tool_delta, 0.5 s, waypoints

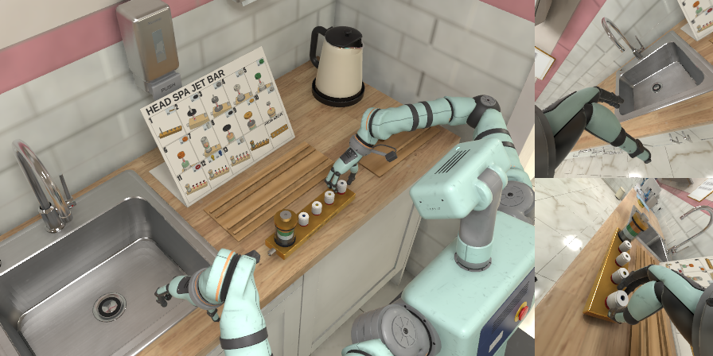R 193 1064 964, 1 100 1, -91 1 -42, 33, tips 12 17 104, 21 62 105, 5 62 105. L -147 846 470, -1 100 0, 93 1 -38, 81, tips 13 10 103, 18 -89 104, 3 -90 105. Base. Camera 1118, -1 73 68, 100 1 0

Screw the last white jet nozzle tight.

R500500500499500404492t500505500i499495500m501496500 L500499501 B500500500
